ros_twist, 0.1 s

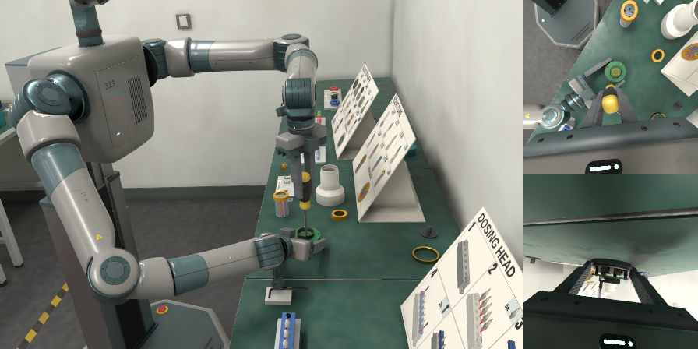R 601 46 18, 8 90 -44, -100 9 0, 91. L 615 14 193, 0 0 -100, 50 87 0, 29. Base. Camera 963 -1026 780, -37 82 -44, 93 37 -9

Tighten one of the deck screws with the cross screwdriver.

right_twist: {linear: {x: 0.000, y: 0.000, z: 0.000}, angular: {x: 0.00, y: 0.00, z: 0.00}}
right_gripper: {position: 0.081}
left_twist: {linear: {x: 0.000, y: 0.005, z: 0.000}, angular: {x: -0.01, y: -0.01, z: 2.10}}
left_gripper: {position: 0.000}
cmd_vel: {linear: {x: 0.000, y: 0.000}, angular: {z: 0.00}}
